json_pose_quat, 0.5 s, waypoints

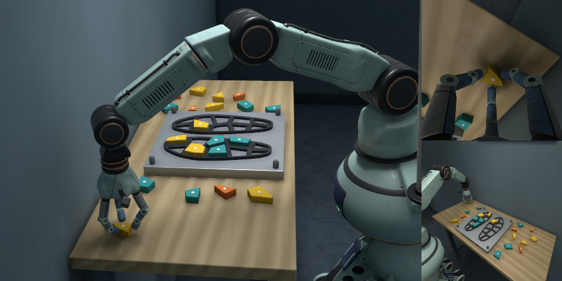R 584 246 30, 0 -1 -100, 100 -7 0, 36, tips 0 -26 146, 22 13 146, -22 13 147. Base. Camera 235 1233 784, 12 -87 -47, -99 -12 -4
{"arm": {"position": [0.584, 0.246, 0.030], "rotation": [0.001, 0.732, 0.681, -0.004], "gripper": 0.036, "thumb": [0.000, -0.026, 0.146], "index": [0.022, 0.013, 0.146], "middle": [-0.022, 0.013, 0.147]}, "base": [0.000, 0.000, 0.000]}

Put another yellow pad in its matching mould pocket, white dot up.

{"arm": {"position": [0.583, 0.246, 0.025], "gripper": 0.010, "thumb": [0.000, -0.014, 0.144], "index": [0.012, 0.007, 0.143], "middle": [-0.009, 0.005, 0.143]}}
